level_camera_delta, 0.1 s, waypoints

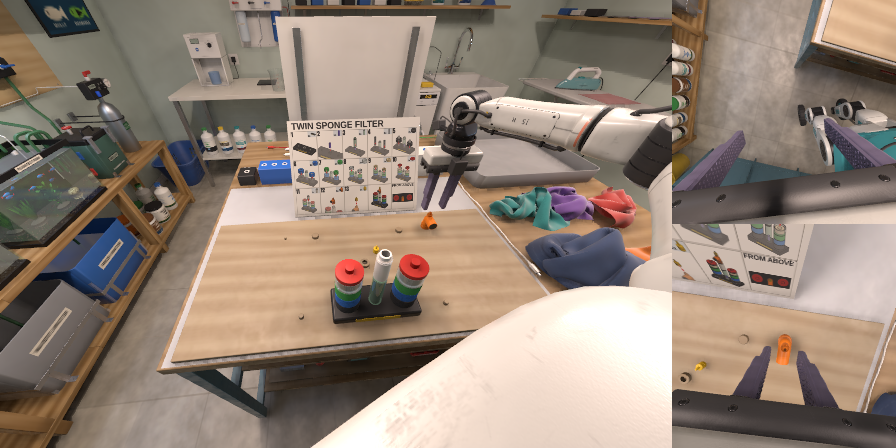R 283 418 515, 0 100 0, 99 0 10, 42. L -371 246 -102, 0 100 0, 88 0 48, 128. Base. Head -29 44. Camera 1375, 0 70 72, 100 0 0

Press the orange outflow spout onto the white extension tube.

R500499500500500500500 L500500499 B500500500 E501500
